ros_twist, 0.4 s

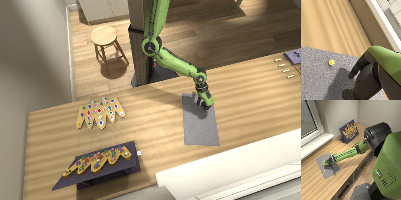R 399 -439 50, -10 -20 -97, 92 -40 -1, 15, tips 15 26 124, 16 67 126, 6 44 74, -10 40 66. Base. Camera 202 -855 882, -12 40 -91, 96 29 0

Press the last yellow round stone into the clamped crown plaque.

twist: {linear: {x: 0.112, y: 0.067, z: -0.010}, angular: {x: -0.10, y: -0.01, z: 0.40}}
gripper: {position: 0.015}
thumb: {thumb_x: 0.000, thumb_y: 0.000, thumb_z: 0.000}
index: {index_x: 0.000, index_y: 0.000, index_z: 0.000}
middle: {middle_x: 0.000, middle_y: 0.000, middle_z: 0.000}
ring: {ring_x: 0.000, ring_y: 0.000, ring_z: 0.000}
cmd_vel: {linear: {x: 0.000, y: 0.000}, angular: {z: 0.000}}
